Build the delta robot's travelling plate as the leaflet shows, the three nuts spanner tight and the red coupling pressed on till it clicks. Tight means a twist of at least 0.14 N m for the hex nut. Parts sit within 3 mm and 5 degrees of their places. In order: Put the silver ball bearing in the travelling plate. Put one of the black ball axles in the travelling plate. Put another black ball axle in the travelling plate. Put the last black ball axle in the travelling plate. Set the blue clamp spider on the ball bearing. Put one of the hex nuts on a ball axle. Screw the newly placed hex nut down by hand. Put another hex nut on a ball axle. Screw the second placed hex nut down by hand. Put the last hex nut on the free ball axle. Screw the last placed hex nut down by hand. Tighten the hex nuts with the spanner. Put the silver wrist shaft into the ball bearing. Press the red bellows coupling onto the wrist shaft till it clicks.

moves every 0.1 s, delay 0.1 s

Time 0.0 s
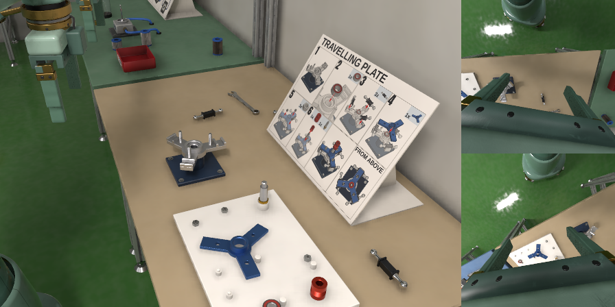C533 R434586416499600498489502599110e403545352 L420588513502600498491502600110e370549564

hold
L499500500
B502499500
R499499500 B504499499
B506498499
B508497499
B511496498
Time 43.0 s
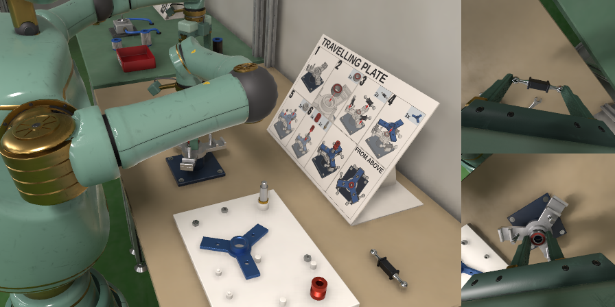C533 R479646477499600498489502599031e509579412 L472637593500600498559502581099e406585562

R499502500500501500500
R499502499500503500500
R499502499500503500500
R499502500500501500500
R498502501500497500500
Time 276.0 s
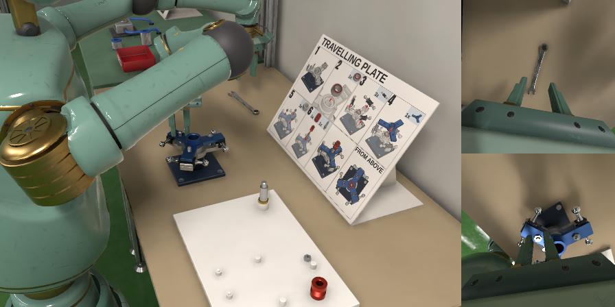C533 R470643483499600500599501513021e499565422 L510639564501600502414502448044e441575544

R499499500500468500500
R500499500500476500500
R500500500500488500500
hold
hold
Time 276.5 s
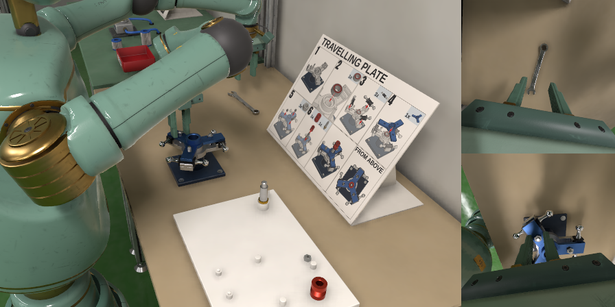C533 R470643483499600499586502551021e498564422 L510639564501600502414502448044e441575544

hold
hold
hold
hold
R500499499500500500495
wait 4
R499500500500500500495
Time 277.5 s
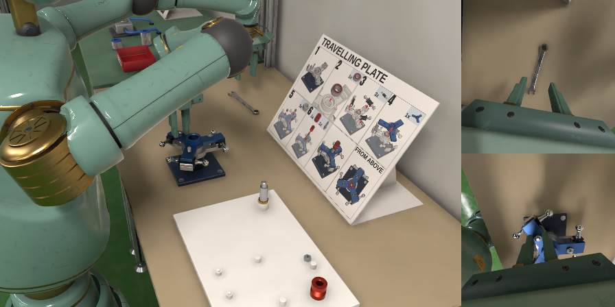C533 R470642483499600499586502551016e499564422 L510639564501600502414502448044e441575544

hold
R499500500500500500496
hold
hold
R499499500
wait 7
R500499500
hold
hold
hold
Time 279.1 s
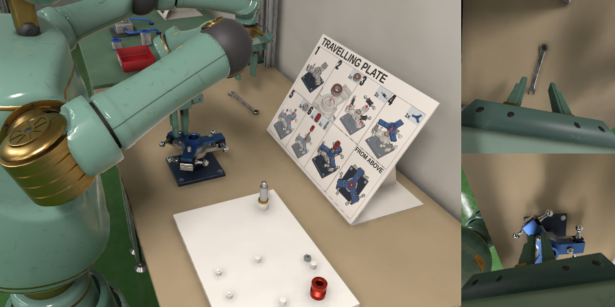C533 R470642483499600499586502551012e498564422 L510639564501600502414502448044e441575544

hold
R499499500501509500500
R499499500501525500500
R499499500500536500500
R499499500500540500500
R499499500500541500500
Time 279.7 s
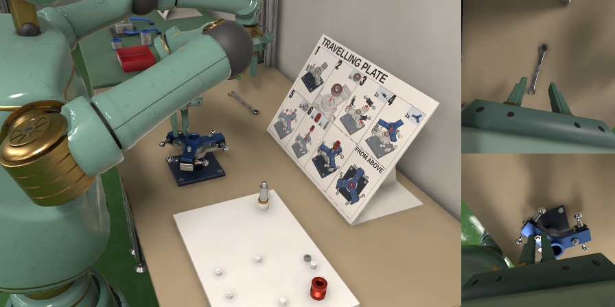C533 R470642483498600499599502515012e499564422 L510639564501600502414502448044e441575544

R499499499500541500500
R499499499500540500500
R499499499500540500500
R499499500500540500500
R499499500500541500500
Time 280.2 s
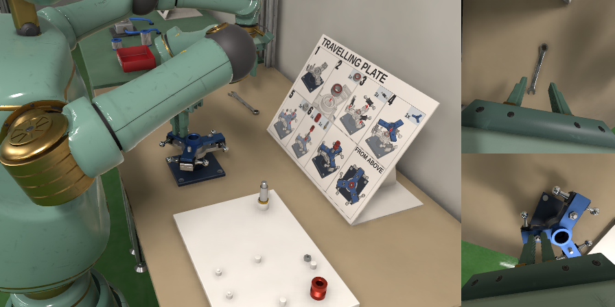C533 R469642483499600501583502444012e500566422 L510639564501600502414502448044e441575544

R499499500500541500500
R500499500500541500500
R500499499500540500500
R500499499500540500500
R500499500500541500500
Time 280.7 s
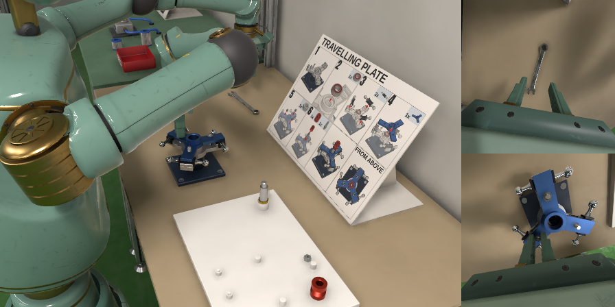C533 R468643484499600502523502403012e501568421 L510639564501600502414502448044e441575544

R500499500500541500500
R500499500500541500500
R500499500500540500500
R500499499500540500500
R500499499500541500500
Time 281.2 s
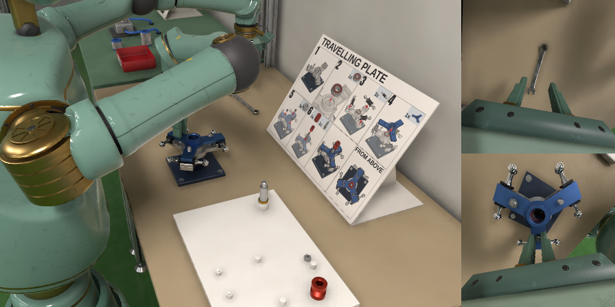C533 R469643484501600502451502413012e502570421 L510639564501600502414502448044e441575544

R500499499500541500500
R500499499500532500500
R499499499499516500500
hold
hold
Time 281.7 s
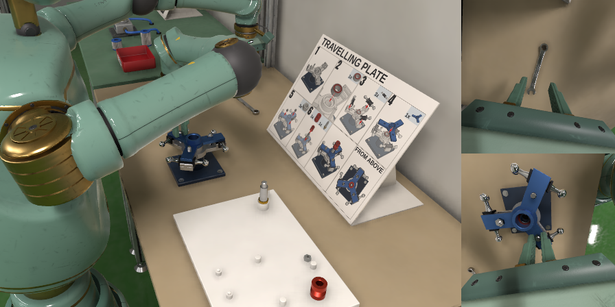C533 R469643485502600501414502449012e502572421 L510639564501600502414502448044e441575544

R499499499500500500514
R499499499500500500509
hold
R500500500
hold
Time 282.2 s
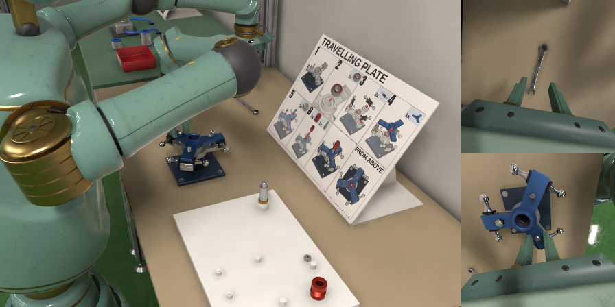C533 R469642485502600501414502449021e502571421 L510639564501600502414502448044e441575544

hold
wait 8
R500499500500493500500
R500499500500481500500
R499500499500472500500
R499500499500469500500
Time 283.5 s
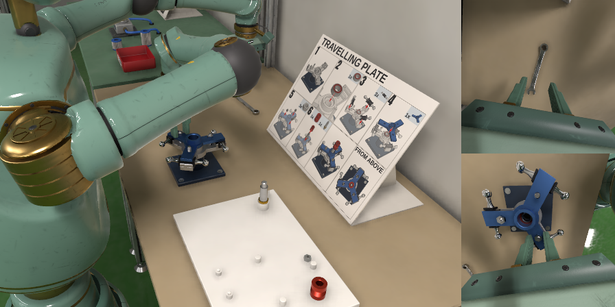C533 R469642485501600501421501439021e502571421 L510639564501600502414502448044e441575544

R500499499500468500500
R500499500500468500500
R500500500500469500500
R499500500500469500500
R499499499500469500500
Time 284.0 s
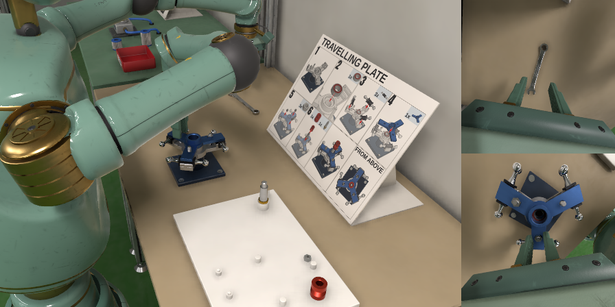C533 R469643484501600501467501405021e501569421 L510639564501600502414502448044e441575544

R500499499500468500500
R500499499500468500500
R499499500500469500500
R499500500500469500500
R500500499500468500500
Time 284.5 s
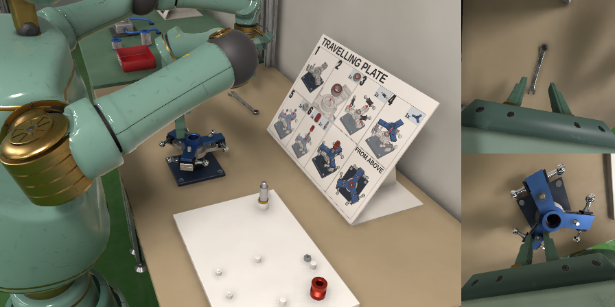C533 R469642484500600501525501403021e501567421 L510639564501600502414502448044e441575544

R500500499501468500500
R500499499501469500500
R500499499500469500500
R500499500500469500500
R500500500500469500500
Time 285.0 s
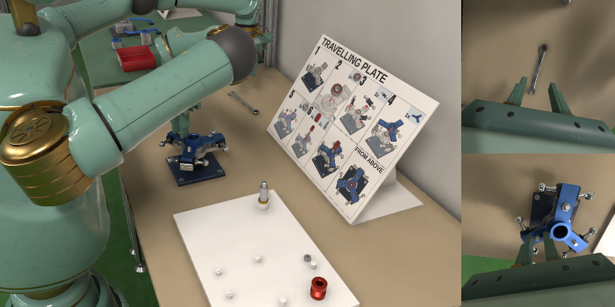C533 R469643483499600501574502433021e500566422 L510639564501600502414502448044e441575544

R499500500500469500500
R499499500500469500500
R499499500500468500500
R500499499500468500500
R500500499500469500500
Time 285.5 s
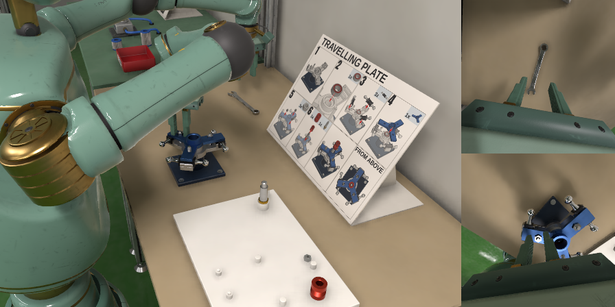C533 R469642483498600500599502485021e499565422 L510639564501600502414502448044e441575544

R500500499500469500500
R499500500500469500500
R499499500500468500500
R499499500500475500500
R499499499500488500500
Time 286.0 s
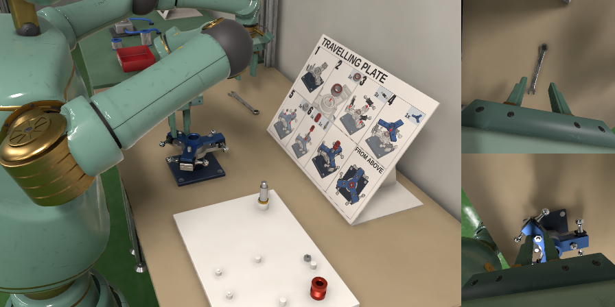C533 R470643483498600499591502541021e499564422 L510639564501600502414502448044e441575544

hold
hold
R500500500
hold
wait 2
R499499500500500500495
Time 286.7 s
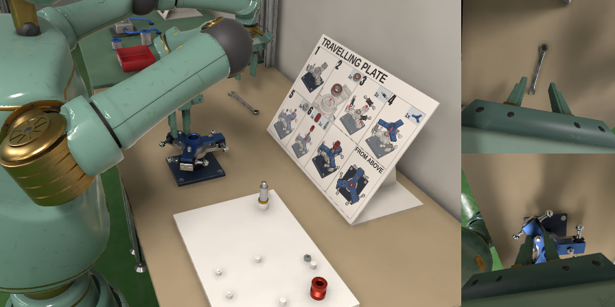C533 R470643483499600499586502550021e499564422 L510639564501600502414502448044e441575544

hold
R500499500500500500495
R500499500500500500495
R500500499500500500496
R500500499500500500496
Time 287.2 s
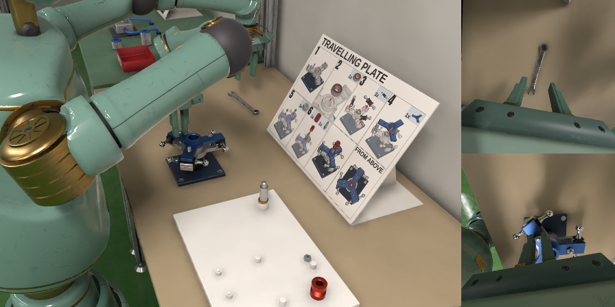C533 R470643483498600499586502550013e498564423 L510639564501600502414502448044e441575544

hold
hold
hold
hold
hold
hold
R499499500
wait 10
R499499500501509500500
R499500500501524500500
R500500500500536500500
R500500500500540500500
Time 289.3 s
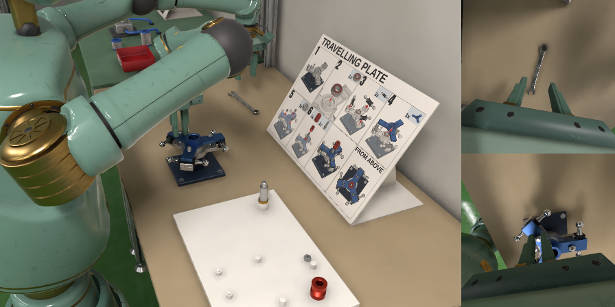C533 R470643483498600500593502536012e499564422 L510639564501600502414502448044e441575544

R499500500500540500500
R499500500500541499500
R499500499500541500500
R499500499500541500500
R499500499500540500500
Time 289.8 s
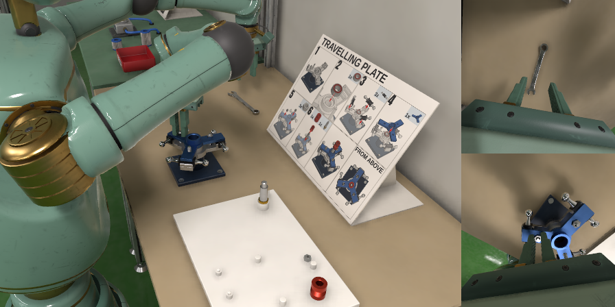C533 R469643483499600501593501463012e499565422 L510639564501600502414502448044e441575544

R499499499500540500500
R499499499500540500500
R499499500500541500500
R500499500500541500500
R500499500500540500500
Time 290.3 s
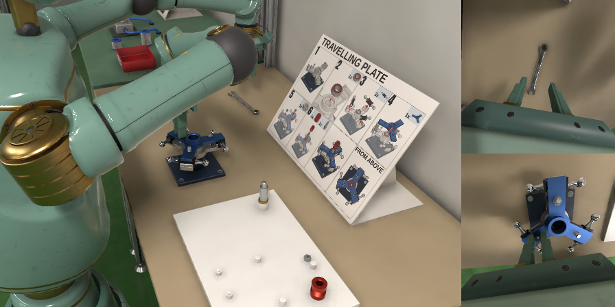C533 R469643483500600501543501410012e500567422 L510639564501600502414502448044e441575544

R500499500500540500500
R499499500500541500500
R499499500500541500500
R499499500500541500500
R499499500500540500500
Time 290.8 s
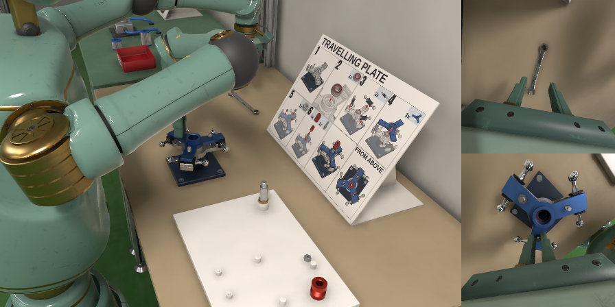C533 R469643484501600501470501405012e501569421 L510639564501600502414502448044e441575544

R499499500500540500500
R499499500501541500500
R499499500501532500500
R499499500500515500500
R499499500500504500500
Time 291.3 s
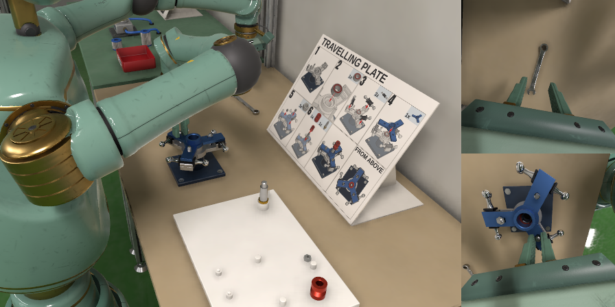C533 R469643484502600501416502446012e502571421 L510639564501600502414502448044e441575544

hold
hold
R499499500500500500514
R499499500500500500509
hold
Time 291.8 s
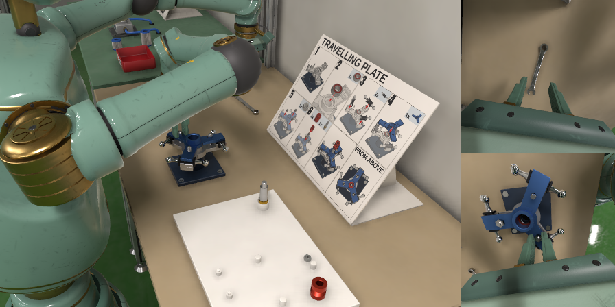C533 R469643485502600500414502450026e502571421 L510639564501600502414502448044e441575544

R500500499
hold
hold
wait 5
R500499500500500500495
hold
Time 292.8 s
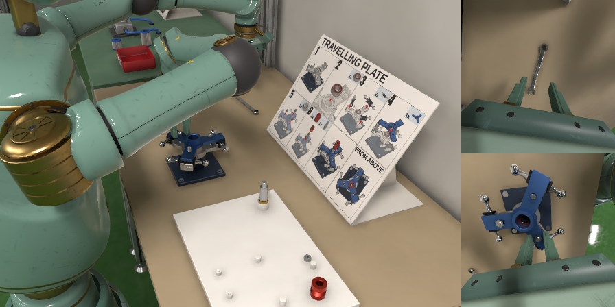C533 R469643484502600501414502450021e502571421 L510639564501600502414502448044e441575544

R499500500500500500495
R499500499
R499500500500500500496
hold
hold
hold
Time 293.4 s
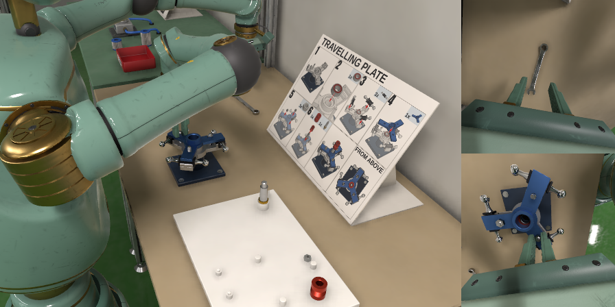C533 R469643484502600500414502450012e502571421 L510639564501600502414502448044e441575544

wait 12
R499500500500500500515
R499500500500500500509
hold
hold
R500499499
hold
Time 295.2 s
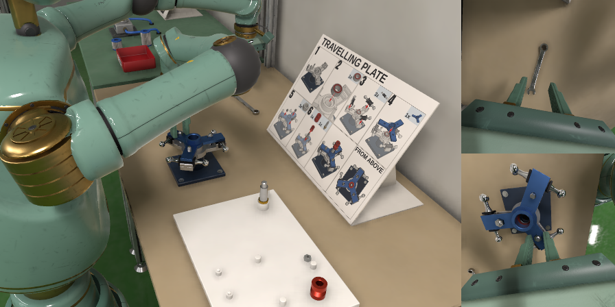C533 R469643485502600500414502450021e502571421 L510639564501600502414502448044e441575544

hold
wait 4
R500499500500493500500
R500499500500481500500
R500500500500472500500
R499500499500468499500
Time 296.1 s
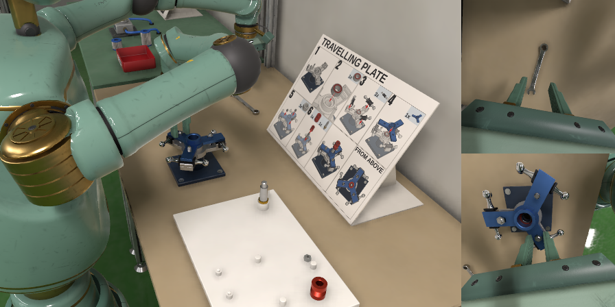C533 R469643485502600501424502435021e502570421 L510639564501600502414502448044e441575544

R499499499500468499500
R499499500500469500500
R500500500500469500500
R500500499501469500500
R499499499501469500500
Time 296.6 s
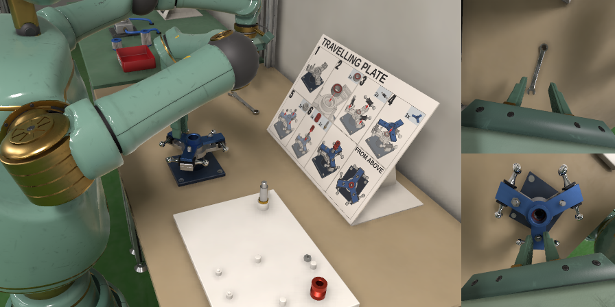C533 R469643484502600502473502404021e501568421 L510639564501600502414502448044e441575544

R500499500500469499500
R500500500500468499500
R500500500500468500500
R499499499500469500500
R499499500500469500500
